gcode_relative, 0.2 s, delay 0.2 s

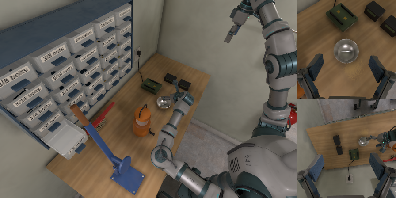R 423 -373 571, 0 0 -100, 0 100 0, 96. L 562 -165 182, 56 -40 -72, -58 -81 1, 96. Base. Camera 333 475 954, 32 -53 -78, -79 -61 9

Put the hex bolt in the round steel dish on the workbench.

M2
